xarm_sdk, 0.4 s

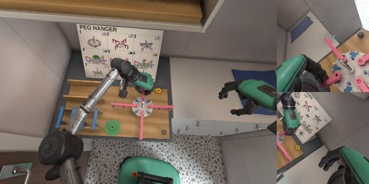R 452 -68 348, -1 -1 -100, 87 50 -2, 40, tips 15 19 124, 23 74 125, 7 74 125, -10 41 66, -22 39 60. L 532 206 125, 2 1 -100, -11 99 1, 7, tips 15 -35 124, 23 -57 125, 7 -56 125, -10 -43 56, -22 -42 51. Base. Camera 256 215 747, 40 2 -92, 18 -98 6
right.set_servo_cartesian([452.1, -68.3, 347.6, -179.1, 0.1, 120.1])
right.set_gripper_position(355)
right.move_thumb(15.1, 19.1, 124.4)
right.move_index(23.4, 74.4, 125.5)
right.move_middle(6.7, 74.0, 125.3)
right.move_ring(-10.1, 40.6, 66.3)
right.move_little(-21.8, 38.9, 59.9)
left.set_servo_cartesian([531.7, 205.9, 125.1, 179.3, 1.0, -173.5])
left.set_gripper_position(59)
left.move_thumb(15.1, -34.8, 123.8)
left.move_index(23.0, -56.9, 125.3)
left.move_middle(7.1, -56.0, 125.1)
left.move_ring(-10.0, -43.0, 56.1)
left.move_little(-21.8, -42.0, 50.5)
base.move(0.0, 0.0, 0.0)

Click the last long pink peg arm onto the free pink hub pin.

right.set_servo_cartesian([451.8, -68.4, 347.7, -179.1, 0.1, 120.1])
right.set_gripper_position(352)
right.move_thumb(15.2, 19.0, 124.4)
right.move_index(23.6, 73.8, 125.6)
right.move_middle(6.8, 74.2, 125.3)
right.move_ring(-10.2, 40.9, 66.2)
right.move_little(-21.5, 38.9, 60.0)
left.set_servo_cartesian([531.1, 205.0, 119.4, 179.1, 2.5, -175.3])
left.set_gripper_position(0)
left.move_thumb(17.3, -53.7, 116.2)
left.move_index(21.8, -47.8, 121.2)
left.move_middle(6.0, -46.6, 120.5)
left.move_ring(-10.1, -43.2, 56.0)
left.move_little(-21.4, -42.1, 50.5)
